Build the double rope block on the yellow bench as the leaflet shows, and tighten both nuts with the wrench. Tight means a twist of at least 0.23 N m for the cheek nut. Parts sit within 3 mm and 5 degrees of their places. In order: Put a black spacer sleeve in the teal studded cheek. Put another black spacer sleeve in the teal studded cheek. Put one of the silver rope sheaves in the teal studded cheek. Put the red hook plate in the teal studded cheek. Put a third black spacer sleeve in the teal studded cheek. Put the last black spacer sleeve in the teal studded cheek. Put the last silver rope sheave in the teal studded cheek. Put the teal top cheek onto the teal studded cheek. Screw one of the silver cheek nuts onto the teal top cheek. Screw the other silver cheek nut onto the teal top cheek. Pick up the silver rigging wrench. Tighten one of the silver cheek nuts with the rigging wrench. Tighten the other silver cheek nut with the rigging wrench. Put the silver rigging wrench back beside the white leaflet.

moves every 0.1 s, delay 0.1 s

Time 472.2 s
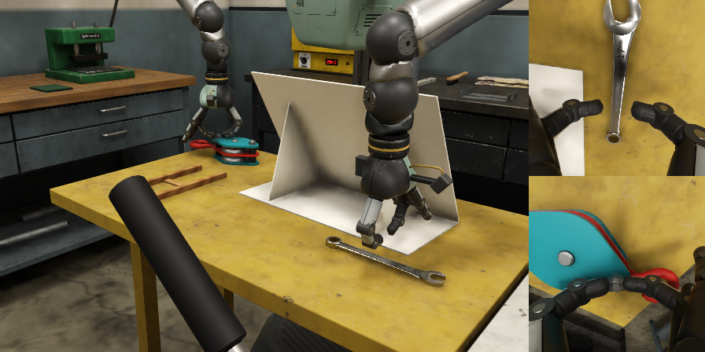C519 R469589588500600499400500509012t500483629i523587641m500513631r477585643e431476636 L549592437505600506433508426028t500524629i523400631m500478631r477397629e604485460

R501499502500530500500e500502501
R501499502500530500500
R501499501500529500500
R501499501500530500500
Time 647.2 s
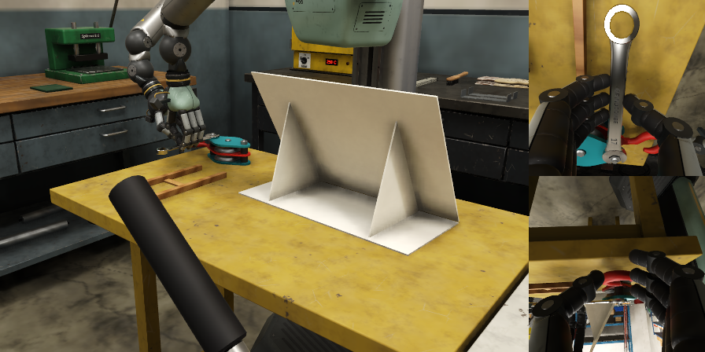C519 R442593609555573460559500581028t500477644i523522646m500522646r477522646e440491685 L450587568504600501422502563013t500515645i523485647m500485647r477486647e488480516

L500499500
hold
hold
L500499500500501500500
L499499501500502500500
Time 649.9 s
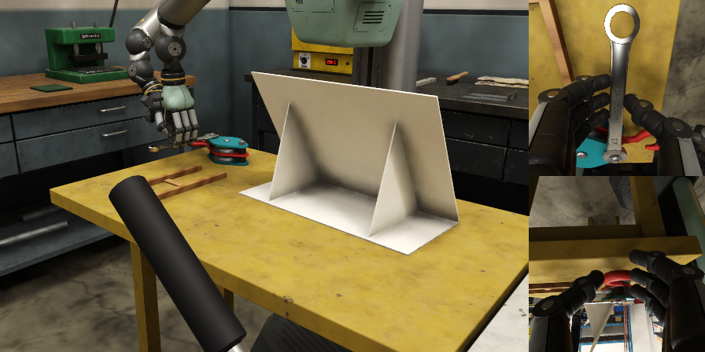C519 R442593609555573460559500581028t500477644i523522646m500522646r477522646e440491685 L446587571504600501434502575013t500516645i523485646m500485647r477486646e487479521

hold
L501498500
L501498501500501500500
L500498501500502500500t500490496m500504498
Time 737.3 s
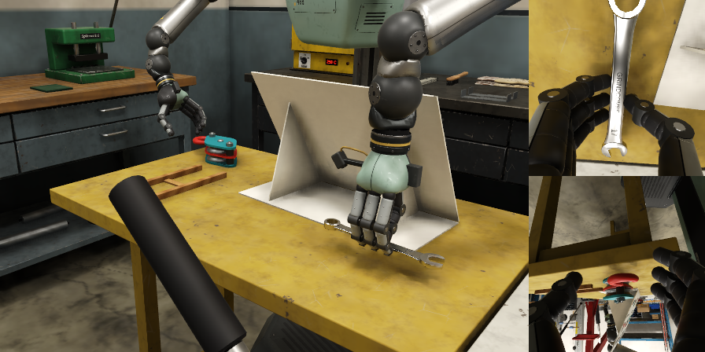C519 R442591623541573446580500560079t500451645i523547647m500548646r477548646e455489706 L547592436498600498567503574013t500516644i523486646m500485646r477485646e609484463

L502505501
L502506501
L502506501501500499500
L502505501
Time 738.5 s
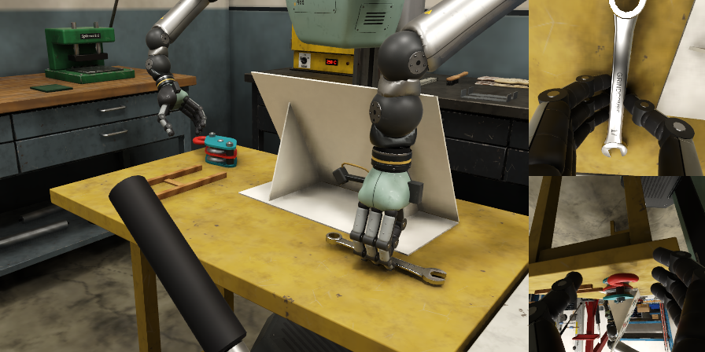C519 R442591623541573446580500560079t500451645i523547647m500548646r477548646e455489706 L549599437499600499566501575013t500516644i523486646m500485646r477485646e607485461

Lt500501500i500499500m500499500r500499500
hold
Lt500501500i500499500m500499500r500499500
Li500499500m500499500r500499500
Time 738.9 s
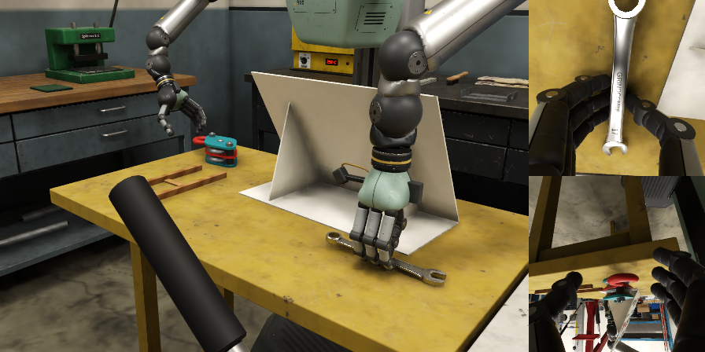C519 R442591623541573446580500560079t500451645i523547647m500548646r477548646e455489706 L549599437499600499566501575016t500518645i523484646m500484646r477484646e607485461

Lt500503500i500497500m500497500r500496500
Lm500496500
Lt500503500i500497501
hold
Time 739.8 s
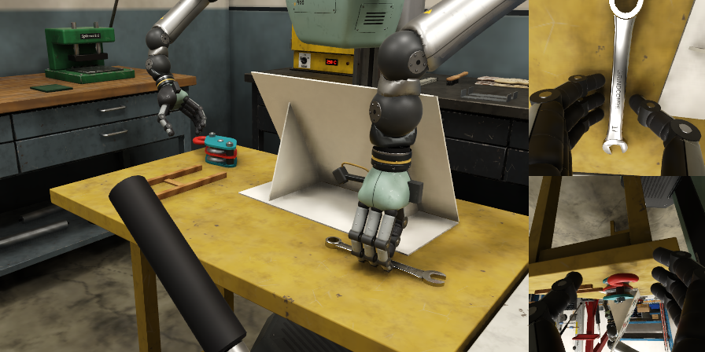C519 R442591623541573446580500560079t500451645i523547647m500548646r477548646e455489706 L549599437499600499566502575029t500524645i523477646m500478646r477478647e607485461

Lt500504500i500496500m500495500r500496500
Lt500504500i500496500r500496500
hold
Li500498500r500498500
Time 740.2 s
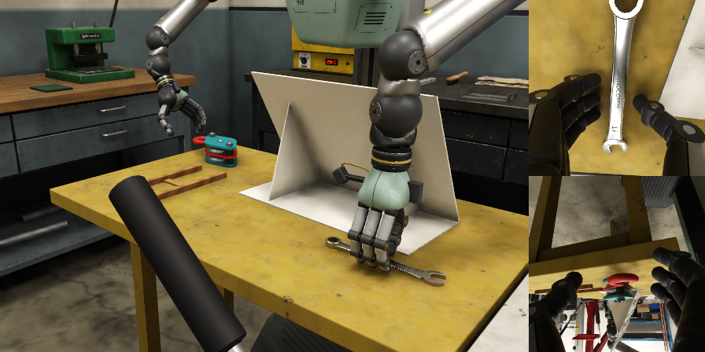C519 R442591623541573446580500560079t500451645i523547647m500548646r477548646e455489706 L549599437499600499566502575037t500528645i523473646m500473646r477473647e607485461

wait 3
R500498501t500497500i500503500m500503500r500503500 L501496500
R500497502t500494500i500506500m500506500r500506500 L501492500
R500498502t500491500i500509500m500509500r500509500
Rt500488500i500511500m500511500r500511500 L500498501
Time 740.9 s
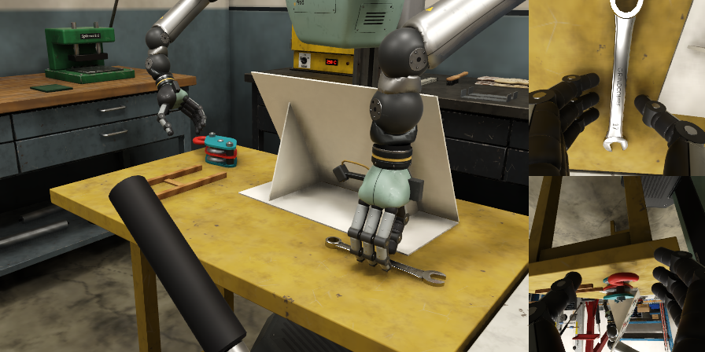C519 R442591624541573446580500560083t500449645i523550647m500550647r477550647e455489706 L549597436499600499566502575040t500529645i523472646m500472646r477472647e608485462

Rt500486500i500512500m500512500r500512500
Ri500512500m500512500r500512500
Rt500488500i500512500m500509500r500510500
Rt500491501i500510500m500510500r500510500
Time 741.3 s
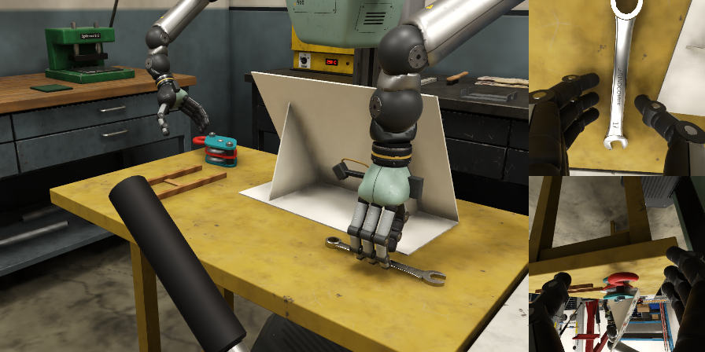C519 R442591624541573446580500560110t500436645i523563647m500564647r477564647e455489706 L549597436499600499566502575040t500529645i523472646m500472646r477472647e607485462

Rt500494501r500507500
Rt500496500i500503500
Rt500497499m500501500
hold
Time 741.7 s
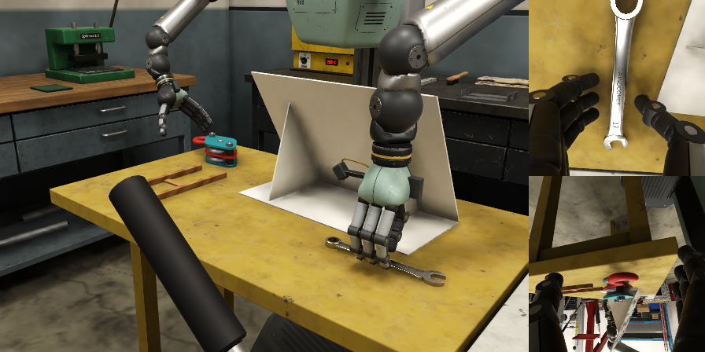C519 R442591624541573446580500560126t500427646i523574647m500574647r477574647e455489706 L549597436499600499566502575040t500529645i523472646m500472646r477472647e608485462

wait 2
Rt500499500
hold
Le499500500
Le499500500
Le499500500
Le499500500
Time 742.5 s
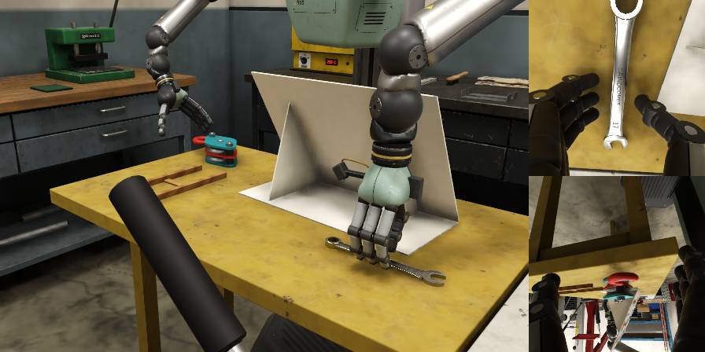C519 R442591624541573446580500560126t500424645i523574647m500574647r477574647e455489706 L549597436499600499566502575040t500529645i523472646m500472646r477472647e608485462

Le499500500
Le499500500
Le499500500
Le499500500
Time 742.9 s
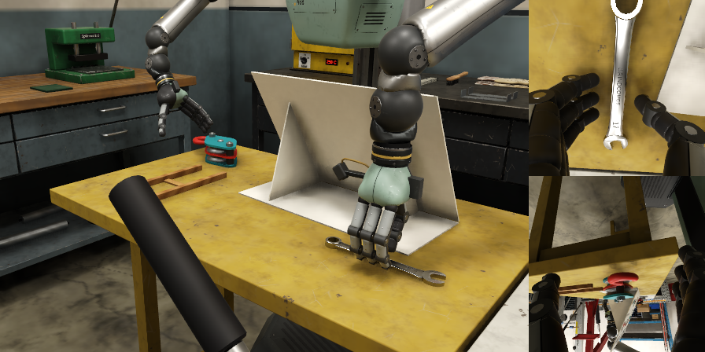C519 R442591624541573446580500560126t500424645i523574647m500574647r477574647e455489706 L549597436499600499566502575040t500529645i523472646m500472646r477472647e608485462

Le499500500
Le499500500
Le499500500
Le499499499
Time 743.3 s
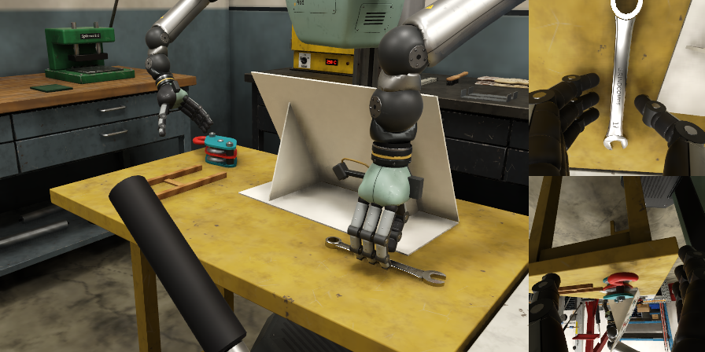C519 R442591624541573446580500560126t500424645i523574647m500574647r477574647e455489706 L549597436499600499566502575040t500529645i523472646m500472646r477472647e608485462

Le499499499
Le499500499
Le499500500
Le499500500
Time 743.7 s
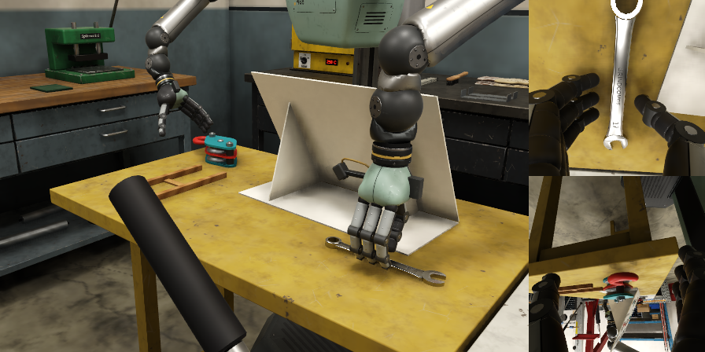C519 R442591624541573446580500560126t500424645i523574647m500574647r477574647e455489706 L549597436499600499566502575040t500529645i523472646m500472646r477472647e608485462

R500498502 L501496500t500504500i500496500m500497500r500497500e500499500
R499496504 L501489500t500507500i500493500m500493500r500493500e502498501
R497493506 L500481499t500510500i500490500m500490500r500490500e505497501
R496490507 L499476496t500512500i500489500m500488500r500488500
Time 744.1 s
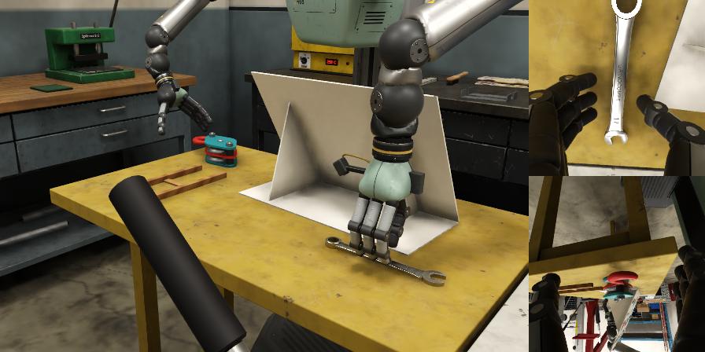C519 R441590625541573446580500560126t500424645i523574647m500574647r477574647e455489706 L549594436499600499566502575047t500533645i523468646m500468646r477468647e608484462

R495489508 L499474493t500513500i500488500m500488500r500488500
R495488508 L498474491t500513500i500488500m500488500r500488500
R494487508 L498475489t500513500i500488500m500488500r500488500
R493486509 L499477488t500513500i500488500m500488500r500488500
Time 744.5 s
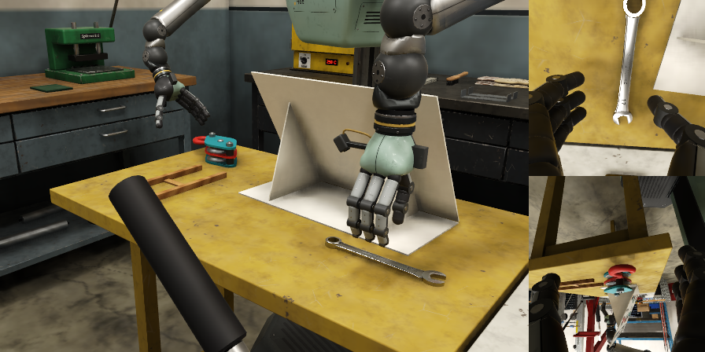C519 R439585628541573446580500560126t500424645i523574647m500574647r477574647e457487708 L548582433499600499566502575074t500546645i523455647m500455646r477455647e610483463

R493486509 L500478487501500499500t500513500i500488500m500488500r500488500
R494486509 L500478487t500513500i500488500m500488500r500488500
R495487509 L499478487t500512500i500488500m500488500r500488500e493498496
R495488509 L499479487t500511500i500489500m500490500r500488500e492498496
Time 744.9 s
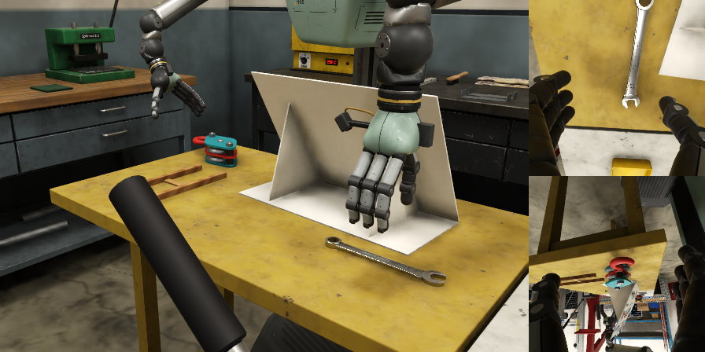C519 R435579632541573445580500560126t500424645i523574647m500574647r477574647e459485710 L547573427499600500566501575103t500561645i523440647m500440647r477440647e609483462

R496489508 L500480488t500510500i500492500m500493500e491492496
R496490506e501500502 L500482490t500510500i500491500m500491500r500492500e492492496
R497493505 L500486492i500494500e494496497
R500497505 L500490495501500499500e497498499
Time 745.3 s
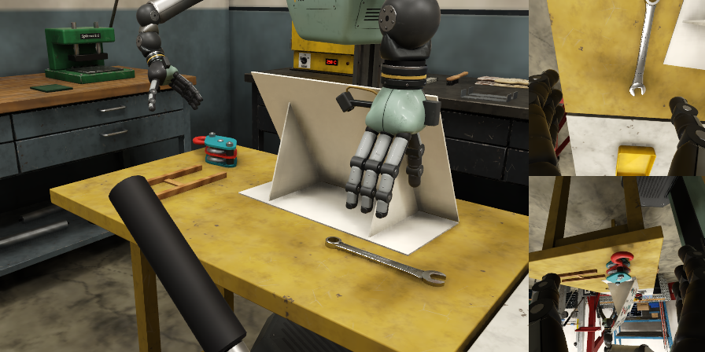C519 R433575635541573445580500560126t500424645i523574647m500574647r477574647e460484711 L547565421499600500566500575126t500573645i523427647m500428647r477428647e607480461

L500492497r500499500
Re499504501
hold
L500499500
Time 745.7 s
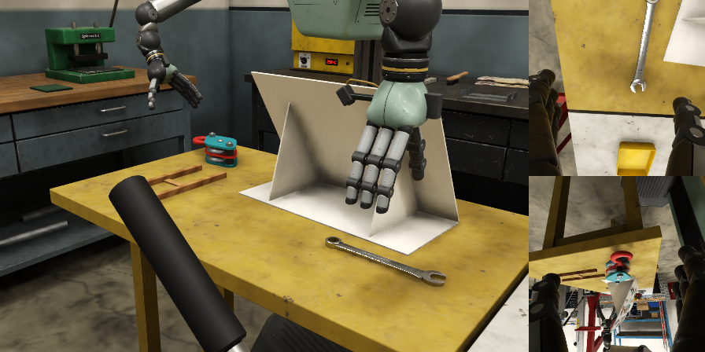C519 R433574635541573445580500560126t500424645i523574647m500574647r477574647e460484711 L547563420500600501566499575126t500575645i523426647m500426647r477426647e605477460

hold
hold
L501499501
hold
hold
R500499501
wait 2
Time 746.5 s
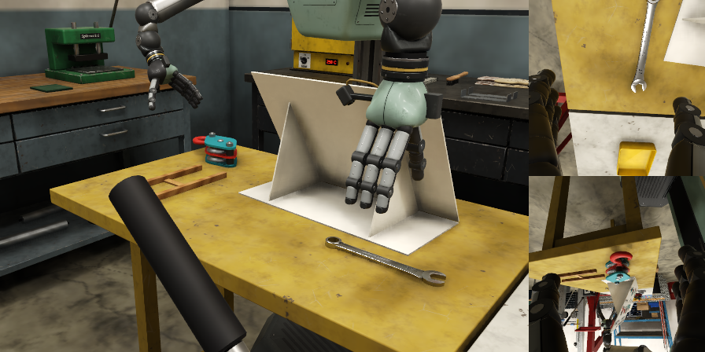C519 R433574635541573446580500560126t500424645i523574647m500574647r477574647e460485711 L546562420500600501566499575126t500576645i523426647m500426647r477426647e605477461

R501500501
hold
hold
hold
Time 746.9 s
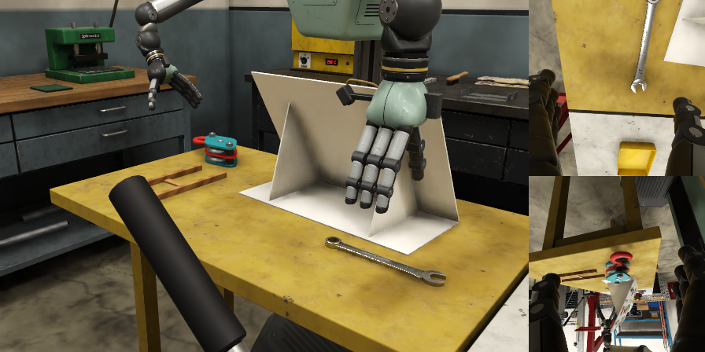C519 R433574635541573446580500560126t500424645i523574647m500574647r477574647e460485711 L546562420500600501566499575126t500576645i523426647m500426647r477426647e605477460

hold
hold
hold
hold
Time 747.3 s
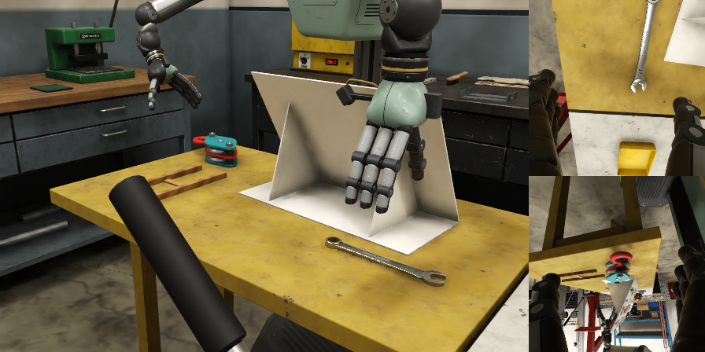C519 R433574635541573446580500560126t500424645i523574647m500574647r477574647e460485711 L546562420500600501566499575126t500576645i523426647m500426647r477426647e605477460

done
